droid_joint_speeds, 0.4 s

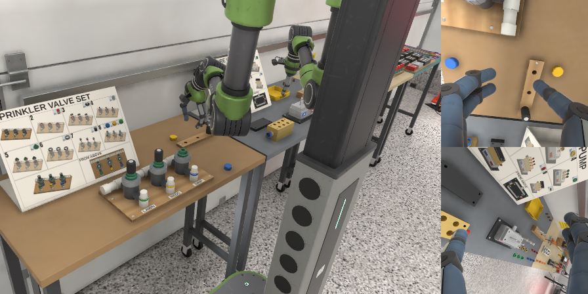R joints 41 -10 125 0 -110 0, 388 -486 261, 53 -46 -71, 53 -47 71, 126, tips 0 -75 146, 12 74 147, -12 74 147. L joints -39 2 96 -28 -68 -135, 464 -23 149, 0 0 -100, 100 6 0, 50, tips 0 34 146, 12 -33 147, -12 -33 147. Torso joints 843. Camera -433 893 792, 55 -67 -50, -73 -67 11

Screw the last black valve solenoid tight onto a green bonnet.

[0.00, 0.00, 0.00, 0.00, 0.00, 0.00, 0.00, 0.000, 0.000, 0.000, 0.000, 0.000, 0.000, 0.000, 0.000, 0.000, -0.17, 0.43, -0.67, -0.03, 0.25, 0.05, 0.61, 0.000, 0.000, 0.000, 0.000, 0.000, 0.000, 0.000, 0.000, 0.000, 0.000]
